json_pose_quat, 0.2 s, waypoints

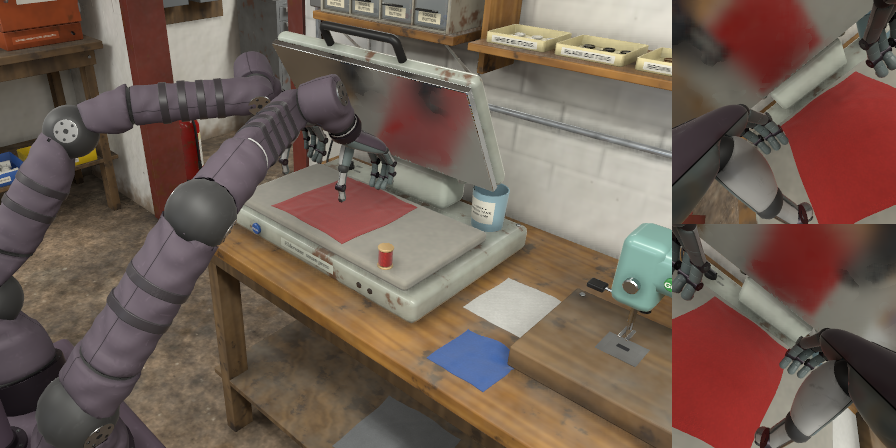R 721 -139 940, 0 0 -100, 100 -2 0, 80, tips 15 -6 140, 21 90 141, 4 89 140, -12 90 136, -28 93 121. L 725 46 940, 0 0 -100, -100 2 0, 80, tips 15 6 139, 21 -89 141, 4 -89 141, -12 -90 136, -27 -93 121. Camera -121 -931 1498, 61 62 -49, 71 -70 0
{"right": {"position": [0.721, -0.139, 0.940], "rotation": [0.000, -0.713, -0.701, 0.000], "gripper": 0.080, "thumb": [0.015, -0.006, 0.140], "index": [0.021, 0.090, 0.141], "middle": [0.004, 0.089, 0.140], "ring": [-0.012, 0.090, 0.136], "little": [-0.028, 0.093, 0.121]}, "left": {"position": [0.725, 0.046, 0.940], "rotation": [0.001, 0.701, -0.713, 0.002], "gripper": 0.080, "thumb": [0.015, 0.006, 0.139], "index": [0.021, -0.089, 0.141], "middle": [0.004, -0.089, 0.141], "ring": [-0.012, -0.090, 0.136], "little": [-0.027, -0.093, 0.121]}}

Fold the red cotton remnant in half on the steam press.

{"right": {"position": [0.743, -0.141, 0.914], "thumb": [0.015, -0.005, 0.139], "middle": [0.004, 0.090, 0.141], "ring": [-0.013, 0.090, 0.136]}, "left": {"position": [0.747, 0.044, 0.916], "index": [0.021, -0.090, 0.141], "little": [-0.028, -0.093, 0.121]}}
